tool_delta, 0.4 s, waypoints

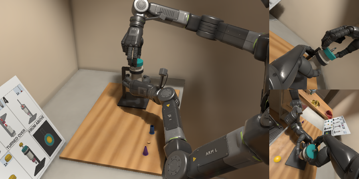R 1 486 1100, 0 100 0, -33 0 -94, 50, tips 15 14 124, 24 80 126, 6 79 125, -10 43 56, -22 42 51. L 4 562 1094, -7 9 99, 100 0 7, 58, tips 15 -11 124, 24 -83 125, 6 -83 125, -10 -40 66, -21 -39 60. Base. Camera 700, 0 49 87, 100 1 0

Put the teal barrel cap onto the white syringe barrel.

R500500500500500500485t501515498i500492499m501492498r500500500l500500500 L501499501500500500484t500492500i500509500m500508500r500500501l500500500 B500500500
